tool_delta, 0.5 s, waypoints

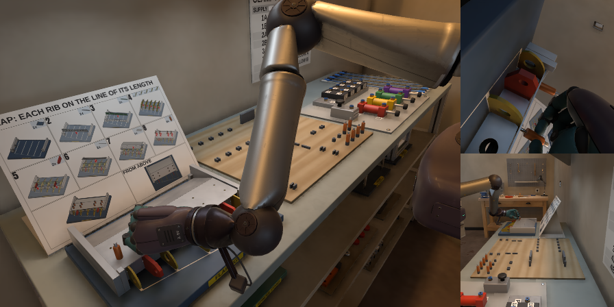R -182 360 442, -50 26 82, -86 -1 -52, 0, tips 18 34 106, 19 55 107, 6 44 64, -10 42 57, -21 41 52. Base. Camera 444, -3 46 89, 100 7 0

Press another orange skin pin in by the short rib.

R504499500500500500499t501503499i501496498m500500501r500500500l500500500 B500500500
